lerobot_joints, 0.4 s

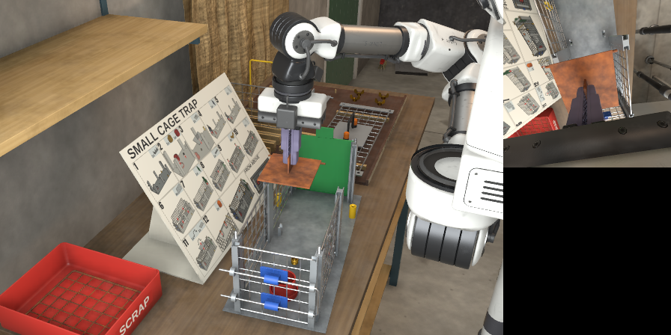R joints 92 111 -57 128 -54 100 -50, 526 -103 242, 1 0 -100, -100 -9 -1, 3. Torso joints 573. Base. Camera 237 714 732, 35 -78 -51, -92 -40 -2
{"j1.pos": 92.4, "j2.pos": 111.0, "j3.pos": -57.5, "j4.pos": 127.7, "j5.pos": -53.5, "j6.pos": 99.8, "j7.pos": -50.4, "grip.pos": 3, "t1.pos": 572.7, "forward.pos": 0.0, "left.pos": 0.0, "turn_left.pos": 0.0}

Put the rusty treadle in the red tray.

{"j1.pos": 81.0, "j2.pos": 113.6, "j3.pos": -59.1, "j4.pos": 127.3, "j5.pos": -54.4, "j6.pos": 96.0, "j7.pos": -38.7, "grip.pos": 0, "t1.pos": 572.7, "forward.pos": 0.1, "left.pos": 0.1, "turn_left.pos": 0.0}
